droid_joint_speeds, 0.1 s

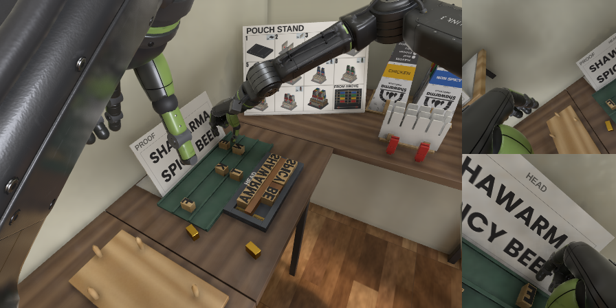R joints 100 45 -121 89 57 -40 66, 614 -258 59, 7 1 -100, 100 0 7, 25, tips 15 19 125, 15 74 125, 7 43 74, -10 41 66, -21 39 60. L joints 98 32 -56 111 72 -114 67, 448 116 352, 0 0 -100, -100 0 0, 96, tips 15 12 123, 21 -106 124, 4 -106 125, -13 -107 122, -28 -104 102. Torso joints 355. Base. Camera 240 256 514, 44 -63 -64, -85 -52 -7

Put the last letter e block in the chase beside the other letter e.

[-0.07, -0.04, 0.01, -0.14, -0.01, 0.06, -0.01, 0.74, 0.000, 0.000, 0.000, 0.000, 0.000, 0.000, 0.000, 0.000, 0.000, 0.000, 0.000, 0.000, 0.000, 0.000, 0.000, 0.00, 0.00, 0.00, 0.00, 0.00, 0.00, 0.00, 0.00, 0.000, 0.000, 0.000, 0.000, 0.000, 0.000, 0.000, 0.000, 0.000, 0.000, 0.000, 0.000, 0.000, 0.000, 0.000, 0.000, 0.000, 0.000, 0.00]
